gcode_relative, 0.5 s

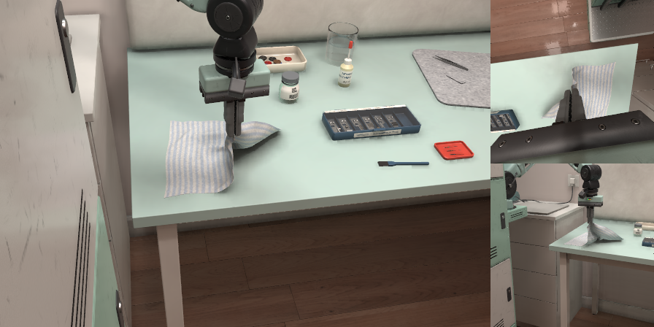R 439 -474 878, 0 0 -100, -10 100 0, 2. Camera -301 -334 1407, 76 -17 -63, -19 -98 3

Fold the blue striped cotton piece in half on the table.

G91 G1 X-1.9 Y69.5 Z-50.1 A0.0 B0.0 C0.0 S2.6
